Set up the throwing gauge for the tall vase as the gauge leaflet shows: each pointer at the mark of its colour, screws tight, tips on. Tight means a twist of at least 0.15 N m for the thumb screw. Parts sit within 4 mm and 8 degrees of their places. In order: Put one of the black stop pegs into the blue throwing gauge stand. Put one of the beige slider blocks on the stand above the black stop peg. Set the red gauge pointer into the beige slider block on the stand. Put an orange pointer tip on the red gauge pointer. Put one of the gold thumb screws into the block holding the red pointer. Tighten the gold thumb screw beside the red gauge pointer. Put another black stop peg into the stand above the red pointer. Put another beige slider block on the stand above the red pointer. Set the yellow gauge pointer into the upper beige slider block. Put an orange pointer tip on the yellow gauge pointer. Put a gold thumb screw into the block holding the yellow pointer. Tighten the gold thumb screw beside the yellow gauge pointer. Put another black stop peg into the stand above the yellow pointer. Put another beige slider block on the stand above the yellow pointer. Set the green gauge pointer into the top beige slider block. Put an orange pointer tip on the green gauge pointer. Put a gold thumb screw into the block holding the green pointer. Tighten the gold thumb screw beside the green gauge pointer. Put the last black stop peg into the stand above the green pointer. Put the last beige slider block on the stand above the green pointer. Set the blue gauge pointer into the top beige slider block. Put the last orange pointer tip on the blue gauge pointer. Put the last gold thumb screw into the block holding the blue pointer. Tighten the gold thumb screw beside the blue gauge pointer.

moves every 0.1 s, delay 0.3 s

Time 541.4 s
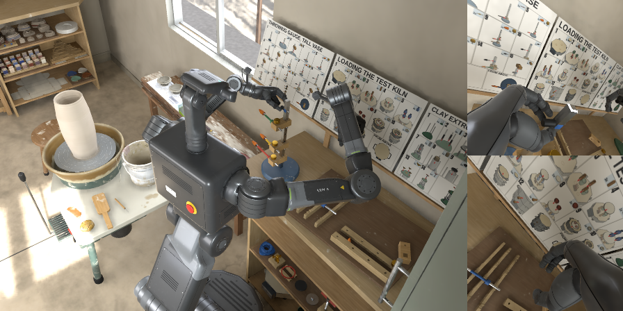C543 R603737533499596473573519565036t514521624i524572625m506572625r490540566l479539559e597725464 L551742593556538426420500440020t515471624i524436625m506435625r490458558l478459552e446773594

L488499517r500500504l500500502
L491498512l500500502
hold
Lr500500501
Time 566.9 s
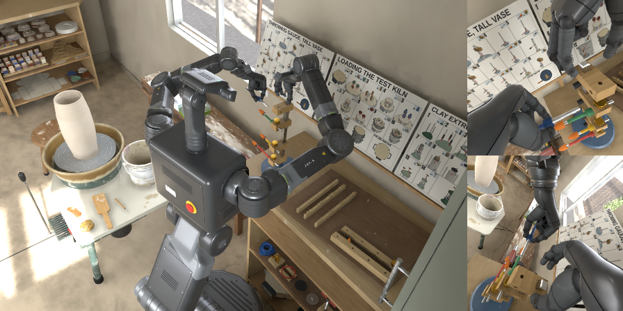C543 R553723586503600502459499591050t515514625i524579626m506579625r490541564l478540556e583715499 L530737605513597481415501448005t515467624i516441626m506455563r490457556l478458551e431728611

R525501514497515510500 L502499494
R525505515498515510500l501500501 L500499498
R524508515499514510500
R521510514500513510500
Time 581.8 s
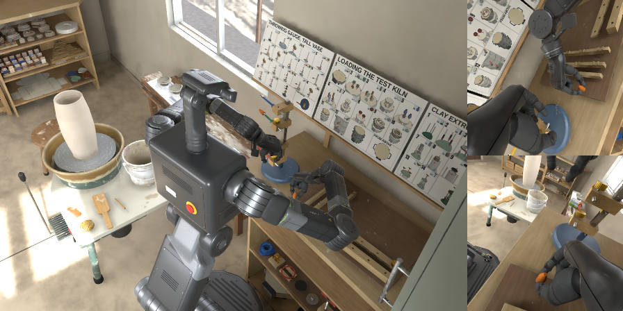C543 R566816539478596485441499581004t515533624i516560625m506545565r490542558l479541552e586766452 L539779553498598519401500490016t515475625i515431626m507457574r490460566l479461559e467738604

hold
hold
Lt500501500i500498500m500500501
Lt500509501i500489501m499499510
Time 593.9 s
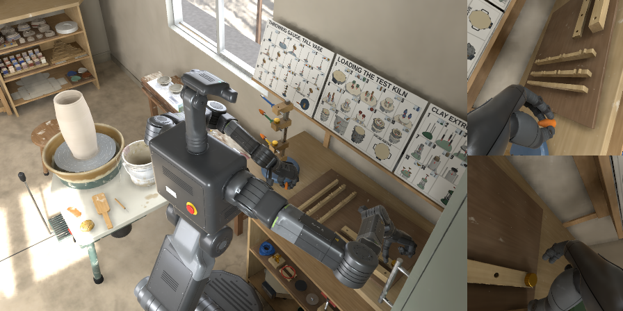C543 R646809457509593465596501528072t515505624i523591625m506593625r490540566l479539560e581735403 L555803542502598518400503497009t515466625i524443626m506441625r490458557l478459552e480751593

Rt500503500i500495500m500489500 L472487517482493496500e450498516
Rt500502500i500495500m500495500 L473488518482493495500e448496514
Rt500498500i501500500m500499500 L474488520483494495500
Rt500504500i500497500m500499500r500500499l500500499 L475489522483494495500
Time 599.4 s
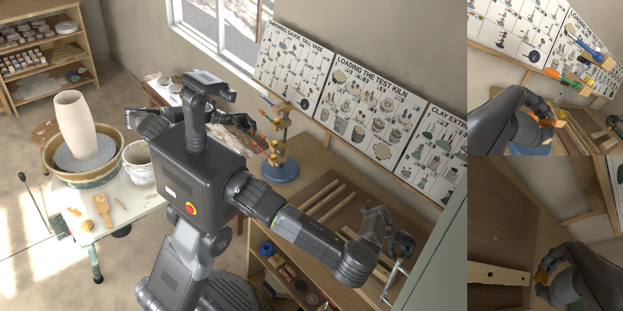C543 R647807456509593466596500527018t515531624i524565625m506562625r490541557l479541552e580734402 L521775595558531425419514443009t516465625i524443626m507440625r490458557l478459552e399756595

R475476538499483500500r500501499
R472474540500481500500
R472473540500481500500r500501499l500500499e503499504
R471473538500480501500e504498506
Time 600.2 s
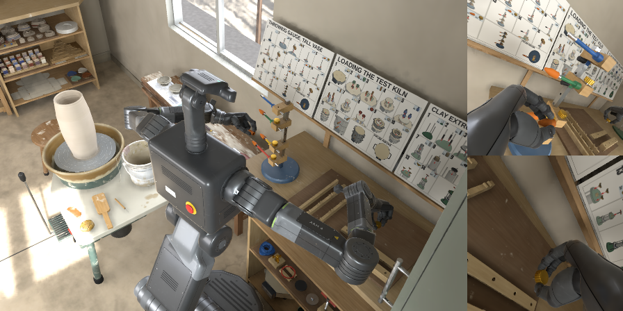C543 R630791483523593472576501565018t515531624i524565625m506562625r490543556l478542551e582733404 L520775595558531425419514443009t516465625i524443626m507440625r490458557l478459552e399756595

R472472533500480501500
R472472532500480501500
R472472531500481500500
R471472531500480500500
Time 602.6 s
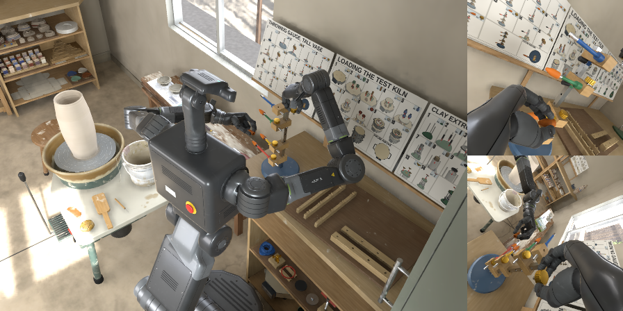C543 R558723567522594524427500568017t515531624i524564625m506561624r490543556l478542551e591728485 L520775595558531425419514443009t516465625i524443626m507440625r490458557l478459552e399756595

R485506516501484500500
R493514507500490500500
R499516501
R500510498t501511497i499493498m500496498
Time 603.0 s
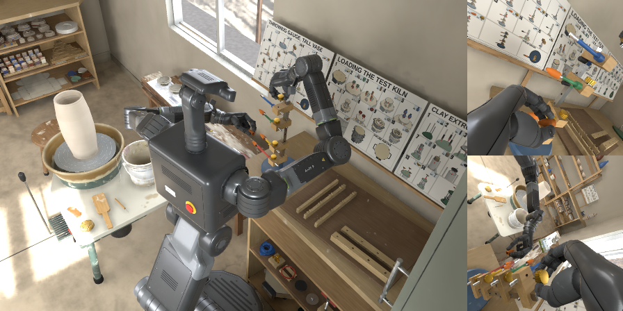C543 R547720580515595529412499547017t515531624i524565625m506561624r490543556l478542551e582722500 L520775595558531425419514443009t516465625i524443626m507440625r490458557l478459552e399756595

R500503498m500496499
hold
hold
hold
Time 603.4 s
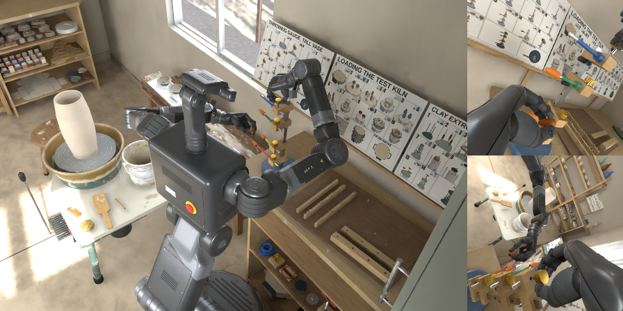C543 R546725581513595530409499541017t515531624i524565625m506561625r490543556l478542551e581726502 L520775595558531425419514443009t516465625i524443626m507440625r490458557l478459552e399756595

hold
R501498496 Lt501491497m499502500
hold
hold
hold
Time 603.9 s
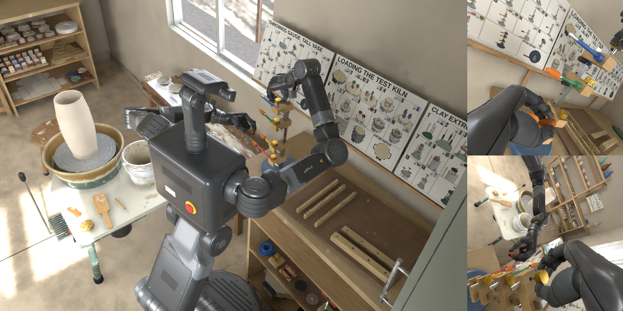C543 R546725581513595530409499541017t515531624i524565625m506562625r490543556l478542551e581726502 L520775595558531425419514443009t516465625i524443626m507440625r490458557l478459552e399756595

R501502499502501500500
R502504499504501499500
R502504498
R501502498
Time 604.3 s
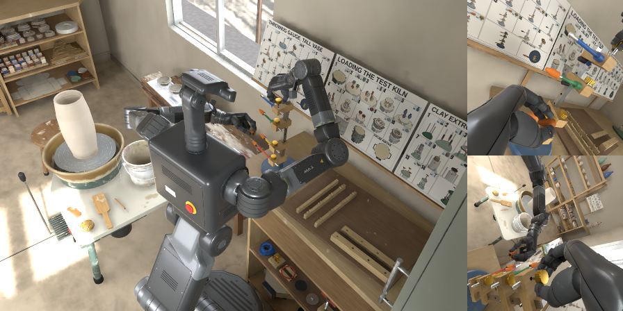C543 R546725581513595530409499541017t515531624i524565625m506562625r490543556l478542551e581726502 L520775595558531425419514443009t515465624i524443626m506440625r490458557l478459552e399756595

R500502499
R499501499
R499501498
R500502498 Lm500503499
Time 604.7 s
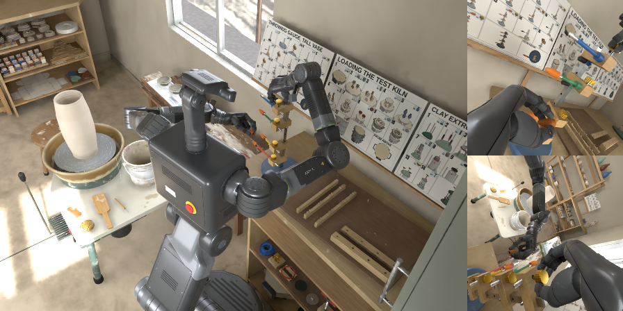C543 R547727581514593533409499542017t515531624i524565625m506562625r490543556l478542551e582728500 L520775595558531425419514443009t515465624i524443626m506440625r490458557l478459552e399756595

R501503498
R501503498t502512497i498492498m500495498
R501503498t502514496i498491498m500494497
R501503499t502515495m500493497
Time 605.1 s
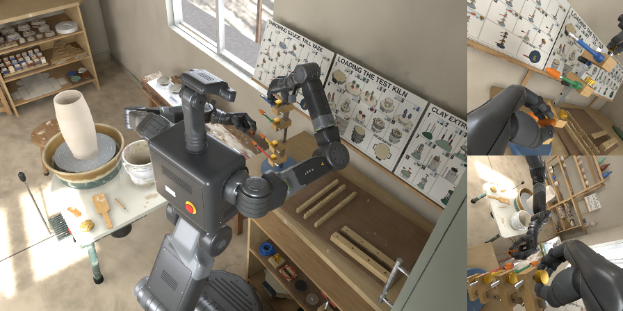C543 R546728581514593533409499542017t515531624i524565625m506562625r490543556l478542551e582729500 L520775595558531425419514443009t515465624i524443626m506440625r490458557l478459552e399756595

Rt503516495i498490497
hold
Rt501513496i499491497m500494498
Rt500511497i499492498m500496498
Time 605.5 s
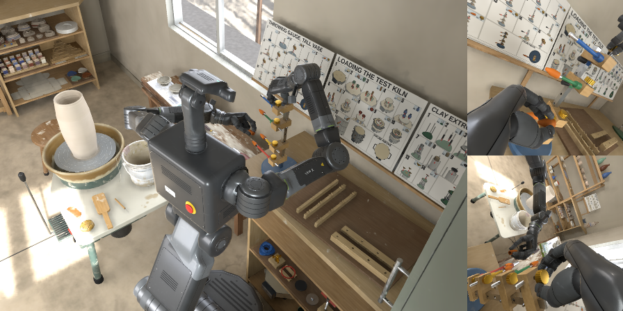C543 R546728581514593533409498542017t515531624i524565625m506561625r490543556l478542551e582729500 L520775595558531425419514443009t515465624i524443626m506440625r490458557l478459552e399756595

Rt500513497i499491498m500495498
R500499498501502500500t500509497i499493498m500497498
R500499498501506500500t500509498m500497499
R500499498501516499500t500508498
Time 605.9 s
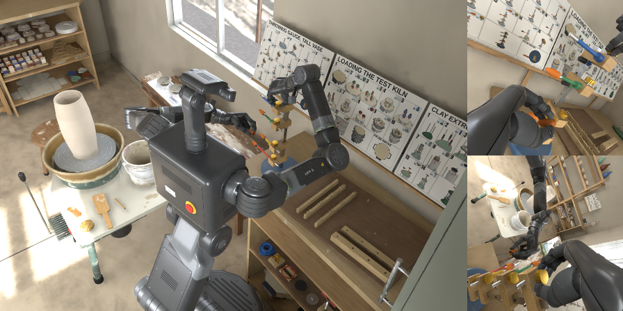C543 R546729581514593533409499542017t516531624i524565625m506561625r490543556l478542551e582730500 L520775595558531425419514443009t515465624i524443626m506440625r490458557l478459552e399756595

R499499498502528498500i499494499m500497499
R499499498502535497500
R499499498502537497500t501509498
R499499499502537497500t501510497i499493498m500496498
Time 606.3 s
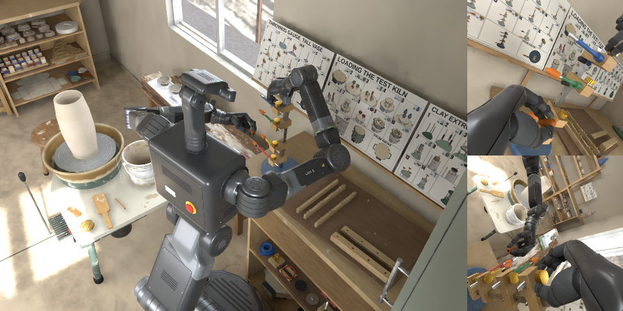C543 R546729581519593531417499556018t515531624i524565625m506562625r490543556l478542551e583730499 L520775595558531425419514443009t515465624i524443626m506440625r490458557l478459552e399756595

R499499499502537496500t500511497i499492498m500495498 Lm500504498
R499499500501537496500t500509497i499493498m500496498e490468512
R499499500500536497500t500510497e488457511
R500499499500528497500t500511497i498493498e489459507
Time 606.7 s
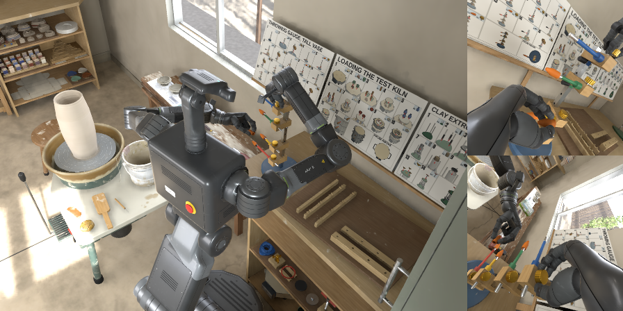C543 R546729581537591519455499590018t516531624i524565625m506562625r490543556l478542551e583725499 L520775595558531425419514443009t515465624i524443626m506440625r490458557l478459552e399756595

R500500498500516498500t500510498i499494499
R501499498500505499500t500504499i500498499m500499499e497490501
R501499497500496500500t500499500i501500500m500501500
R501500496500479500500t500499500i500501500m500501500
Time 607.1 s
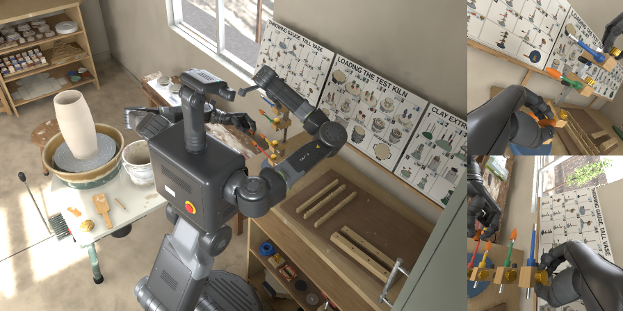C543 R546729581545589501498500600018t515531624i524565625m506562625r490543556l478542551e579711503 L520776595558531425419514443008t515465624i524443626m506441625r490458557l478459552e399756595

R501500495500461500500t500498500i500502500m500502500
R501500494499451500500t500497500i500502500m500503500
R502499495500449500500t500496500i500503500m500504500
R501498496500448501500m500503500
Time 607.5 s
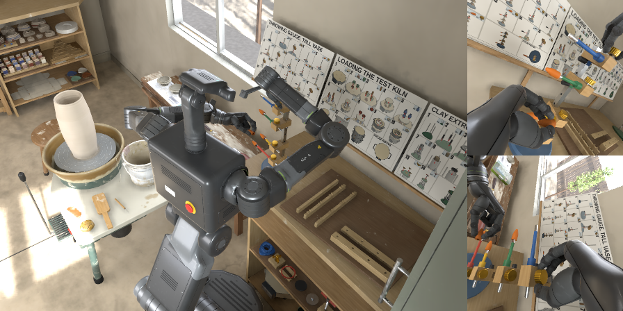C543 R546729581545589505489500599020t515529625i525566625m506563625r490543556l478542551e580710501 L520775595558531425419514443008t515465624i524443626m506441625r490458557l478459552e399756595

R501498497500448501500m500502500
R502499498501448501500
R503499498501448501500m500499500
R504499499500449501500t500499500m500501500r500499502l500499501
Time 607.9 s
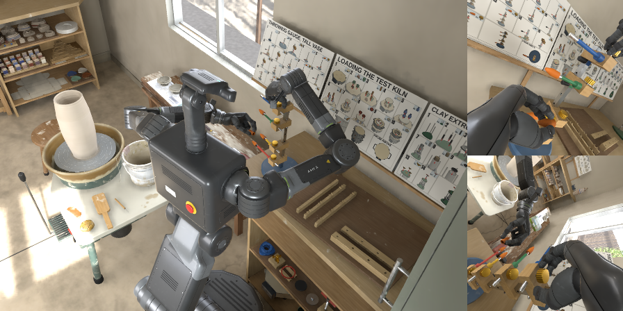C543 R547729580532589532428501569029t515526625i525571626m506567625r490543556l478542551e587720493 L521775595558531425419514443008t515465624i524443626m506441625r490458557l478459552e399756595

R502499500500450500500t500503500i499498500m500499500r500498509l501498508e478489531
R501499499500462500500t500506500i499495500m500500501r500498510l501498509
R500498498500479500500i499495500m500500501e489485513 Le500501499
R500498498500491500500t500505500i500495500m500501500
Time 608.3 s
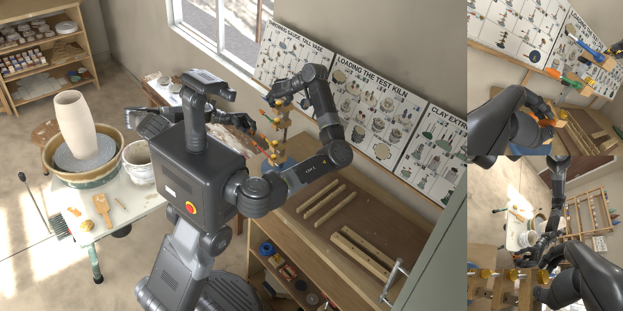C543 R547729581502589545400500504029t515525625i525571625m506568625r490542556l478541551e584725498 L520775595558531425419514443008t515465624i524443626m506441625r490458557l478459552e399756595

Rt500500499i500495500e499492500
R500499498500502500500t500503499i500498499m500497499
R500499498500506500500t500508498i499497499m500495499r500500499l500500498
R499500498500519499500t501513497i499496498m500493498r500500497l501500497
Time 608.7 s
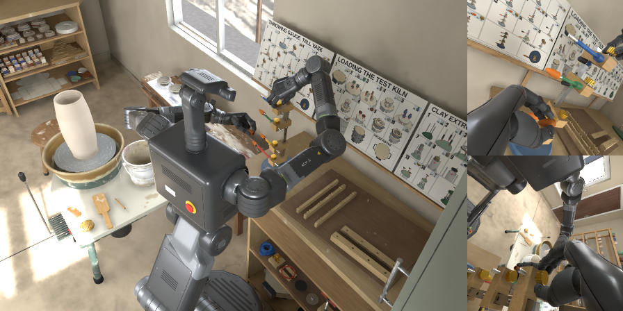C543 R546729581484589543406500466022t515530625i524566626m506568626r490540566l479539560e579720505 L520775595558531425419514443008t515465624i524443626m506441625r490458557l478459552e399756595

R498499498500532499500i499494498
R497499497500541500500t502509498m500496499r500500497l501501497
R497499497501542501500t502510497r500500497
R497498498501543500500t502511497l500500498
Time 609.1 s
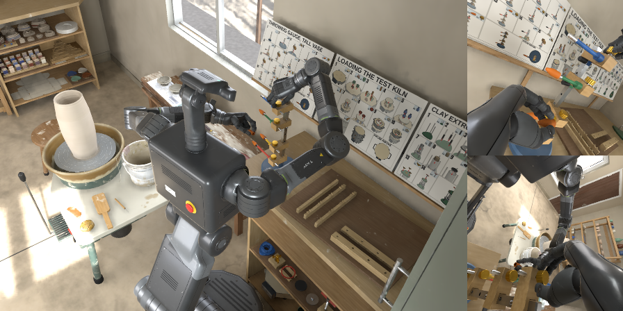C543 R546729581493589544401501484019t515532624i524565625m506565625r490540564l479539558e581720502 L520775595558531425419514443008t515465624i524443626m506441625r490458557l478459552e399756595

R497498500501543500500r500500497l500500498
R497499500501543500500m500495498l500500498
R498499500501543500500t502509497m500496498r500501497l500501498
R499499500501543500500t502507498i499496499m500497499l500501498
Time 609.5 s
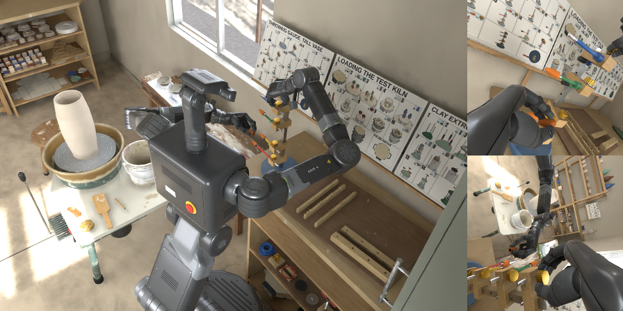C543 R546729581520589540409501542019t515532624i524565625m506565625r490540561l479540555e588719492 L520775595558531425419514443008t515465624i524443626m506441625r490458557l478459552e399756595

R499499501500543500500r500501498
R500499501500543500500r500501499l500501499
R500499501501542500500e476473524
R501499501501532500500e480476517
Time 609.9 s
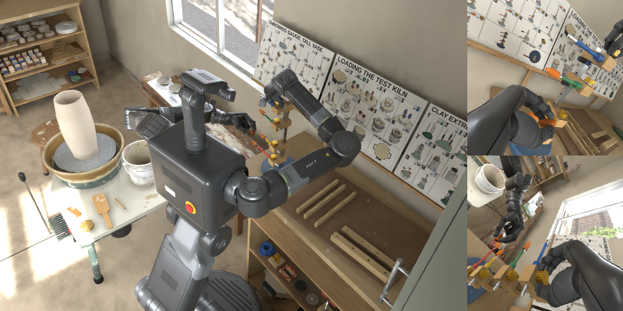C543 R546729581539589523449500586019t515531624i524565625m506565625r490541558l478541552e587711491 L520775595558531425419514443008t515465624i524443626m506441625r490458557l478459552e399756595

R501499500501519500500r499501499
hold
R501499498500502500500
R501499498
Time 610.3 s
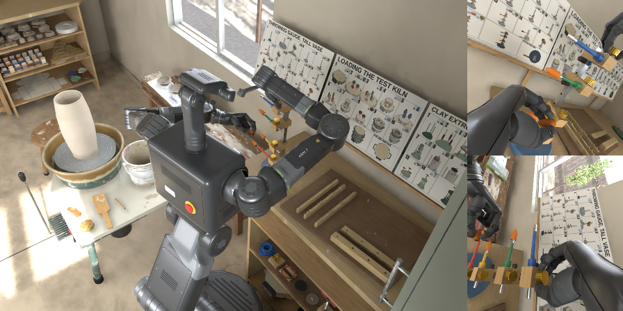C543 R546729581545589503494500600019t516531624i524565625m506565625r490542557l478542551e579701499 L520775595558531425419514443008t515465624i524443626m506441625r490458557l478459552e399757595

Rt501509497i499495499
Rt501511497i499494499m499496498
L497495500499499500500
L489485504498498500500e488495495
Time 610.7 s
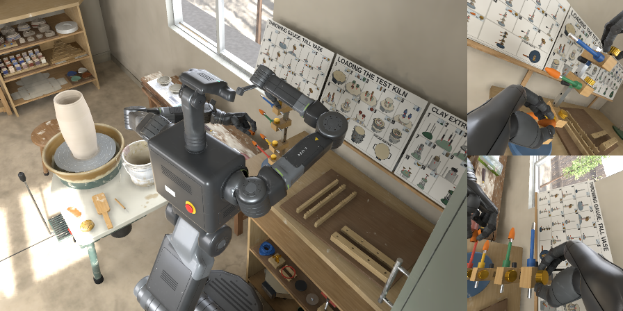C543 R546729581545589500502500600019t516531624i524565625m506565625r489542556l478542551e578699500 L520775595558531425419514443008t515465624i524443626m506441625r490458557l478459552e399756595

Rm500496499 L483473510497498501500e484490495
L485463518497499503500e489483501
L492456525497501504500
Rt500509498i499495499m500497499r500501499 L502452530496502503500
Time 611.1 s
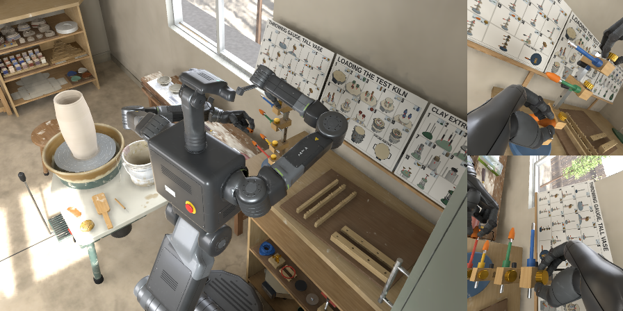C543 R546729581545589500502500600018t516532624i524565625m506564624r489542556l478542551e578699500 L518773596559530425420514442008t515465624i524443626m506441625r490458557l478459552e397755594

Rt500507498i499496499m500498499 L510453531496502503500
Ri499495499 L516456530497503503500
Rt500509498m500497499 L519459526498503503500
Rt500510497i499494498 L520467516498503503500
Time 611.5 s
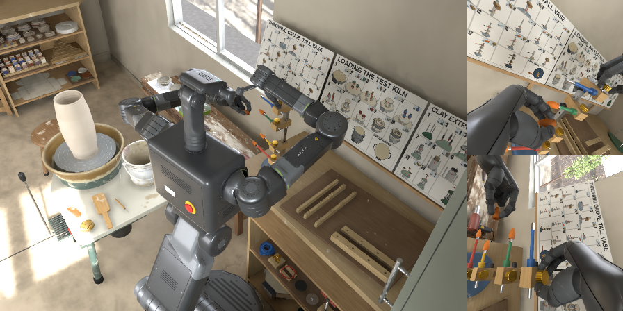C543 R546729581545589500501500600018t516532624i524566625m506564625r490543556l478542551e578699500 L515756606558529424419507441008t515465624i524443626m506441625r490458557l478459552e397749597

Rt501511497m500496499 L518477503498503503500
L515487492
Rt500511497i499494499 L510494488500500500500
L505498491
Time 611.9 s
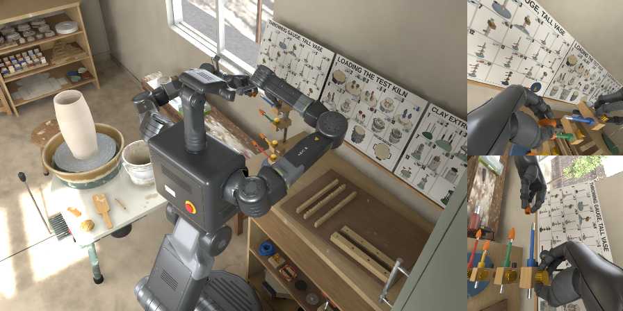C543 R546729581545589500501500600018t516531624i524565625m506564625r490543556l478542551e578699500 L523740617553528420416501445008t515465624i524443626m506441625r490458557l478459552e410746604

hold
L500499498
hold
hold
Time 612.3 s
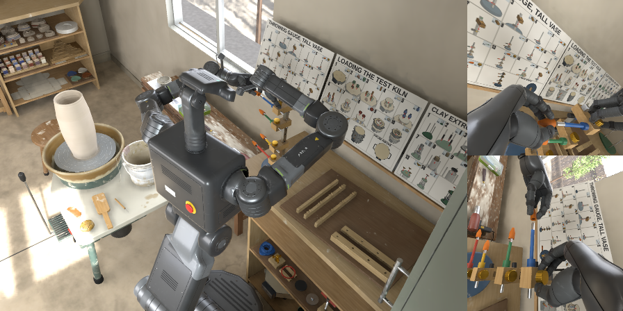C543 R546729581545589500501500600018t516531624i524565625m506564625r490543556l478542551e578699500 L526738614552528419416500446008t515465624i524443626m506441625r490458557l478459552e414746605

hold
L501499498
L502499497
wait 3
L501499497
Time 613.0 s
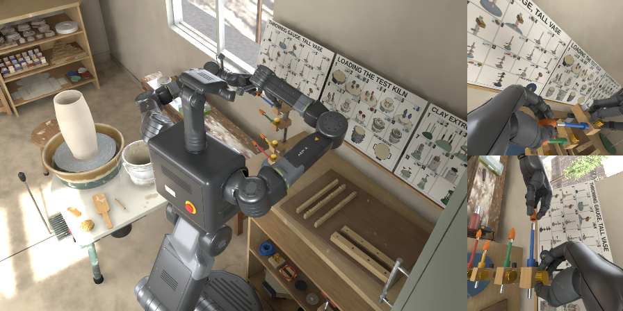C543 R546729581545589500501500600018t516531624i524565625m506564625r490543556l478542551e578699500 L526738614552528419416500446008t515465624i524443626m506441625r490458557l478459552e414746605

L502499495501501500500
L503499495
L503498495
hold
L501498496t503492498m500503499
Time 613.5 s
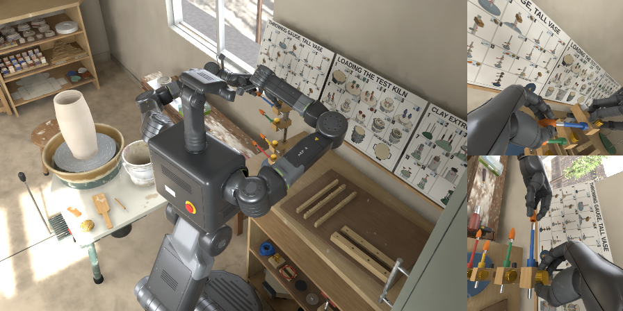C543 R546729581545589500501500600018t516531624i524565625m506564625r490543556l478542551e578699500 L527738613552528419416500446008t515465624i524443626m506441625r490458557l478459552e414746605

L501499496
L501499496
L501499496
hold
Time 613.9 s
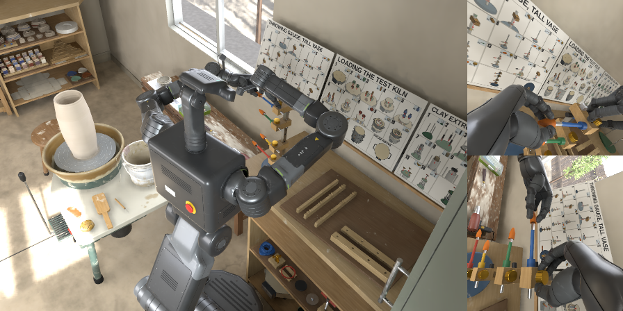C543 R546729581545589500501500600018t516531624i524565625m506564625r490543556l478542551e578699500 L527737612551528419415500447009t515465624i524443626m506441625r490458557l478459552e414746605

L501499497
hold
hold
Rt500517494i499491497m500494497r500500501 L502498497t502485495i498509497m500505498
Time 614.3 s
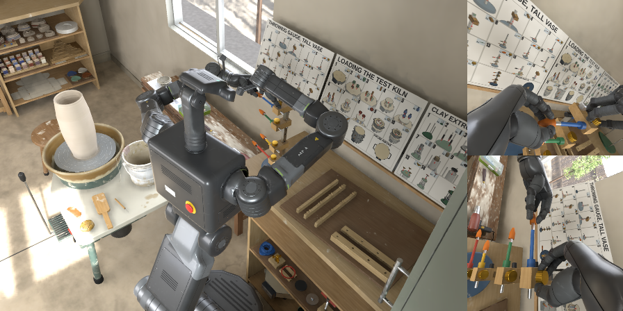C543 R546729581545589500501500600018t515531624i524565625m506564625r490543556l478542551e578699500 L528738611551528419415500447009t516465625i524443626m506441625r490458557l478459552e414746605

Rt501523492i498488497m500491496 L502498496t503477491i497512495m500509496
Rm500491496 L503499495t503475490i497514495m499510496e499496501
R500500500t501523491i498487496m500491496r500500499 L503499494m499510495r500499499e499496501
L503498494l500500499e499499500
R500500501t502524491 L503499494m500510495
R499499501 L504499493
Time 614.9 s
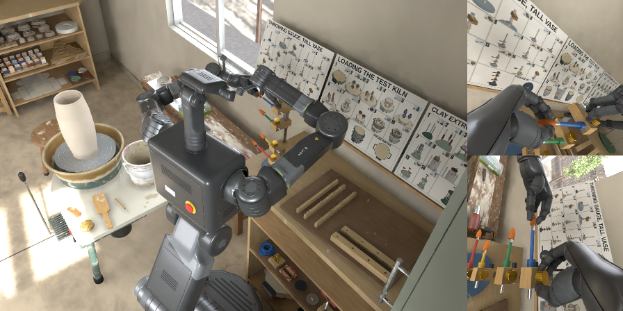C543 R546729581545589500501500600017t515532624i524565625m506563624r490543557l478542551e578699500 L528737611551528419415500447007t515464624i524443625m507441625r490458557l478459552e414746605

R499499501 L504499493
L504499493
hold
R500499499 L501500496
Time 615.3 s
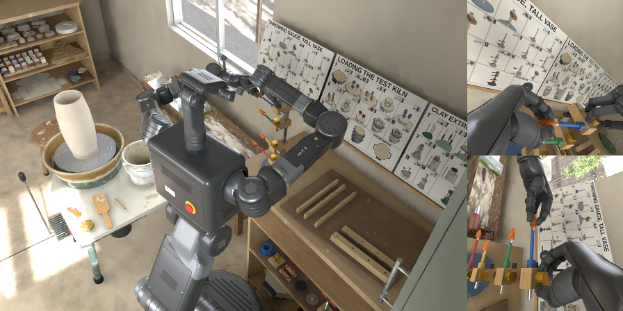C543 R545729581545589499502500600017t515531624i523563625m506562624r490543556l478542551e578700501 L529737610552529419416500446006t515464624i525445626m506442624r490457556l478459551e414745605

R501499498 L500500497
R501499497 L500499498
R501499497 L500499499
R501499497 L500499499
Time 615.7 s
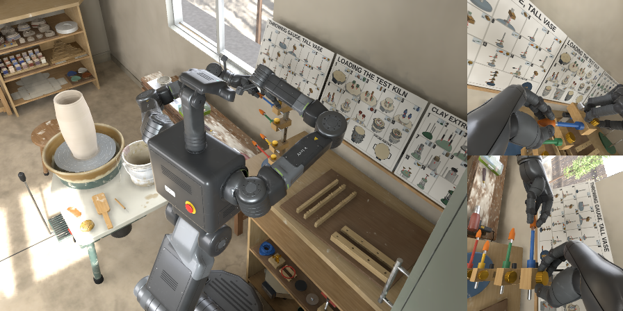C543 R545729581545589499502500600017t515531624i523563625m506562624r490543556l478542551e578699501 L529737609552529419416501446006t515464624i525445626m506442624r490457556l478459551e414745606

hold
hold
R501499498500497500500t501512496i499494498m500496498 L499498498t504478492i496512495m499508497r500500499
R501499497500491500500t500499500i500499500m500499500 L499497498501499501500t504481493i496510496m499507497
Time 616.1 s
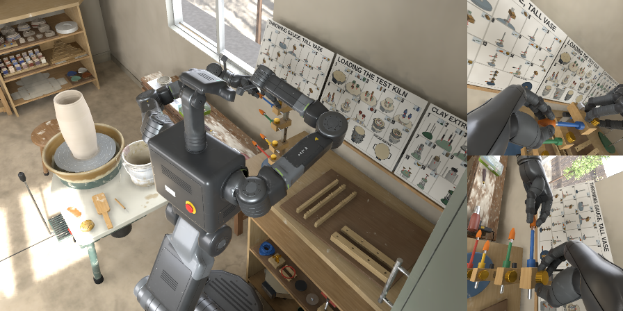C543 R546729581545589500501500600017t515531624i524564625m506563624r490543556l478542551e578700501 L529737609551528419415500447007t515464624i525444626m507442624r490457556l478459551e414745605

R502499496499476500500i500501500m500501500 L500496498t503483494i497510496m500506498
R502499495499460500500t499499500i500501500m500502500 L500496498501500501500t503484494i498509496
R502499495500451500500t499499500i500502500m500502500e524525473 L500496498501500501500t503485495m500505498
R502499495501448500500t500498500i500502500m500503500 L500496498t503486496i498509497
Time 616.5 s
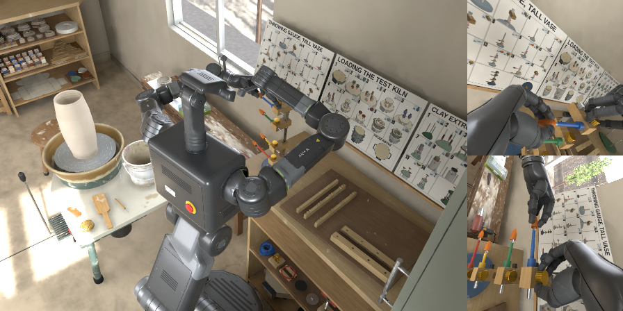C543 R546729581545589504492500600020t516530624i524565625m506563625r490543556l478542551e579700499 L529737609552529420416500446007t515464624i523444626m506441625r490457556l478459551e414745605

R502498496501448501500t500497500i500503500m500503500
R502498497500449501500 Lt502487496
R503499498500449501500m500499500 Li498508497
R503499498500449501500t500499500m500499500r500500501
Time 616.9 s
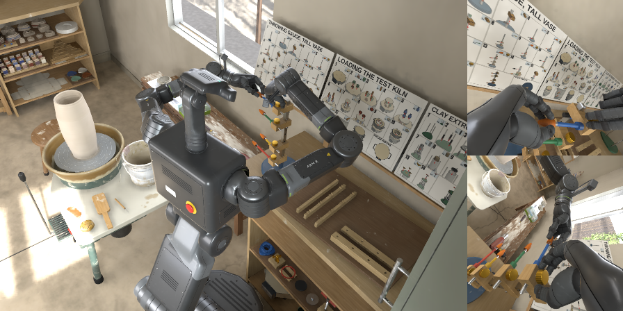C543 R546729581534589531431501573025t515528624i524569626m506567625r490543556l478542551e588709490 L529736609551531420416500446008t515465625i524443626m506441625r490457556l478459551e414744606

R503499499500449501500t500498500i500498500m500500501r500499502l500500503
R502498499500451500500t500503500i500497500m500499501r500497510l501497508
R501498499500465500500t500505500i500495500m500496500r500498509
R500498498500482500500i500495500m500495500
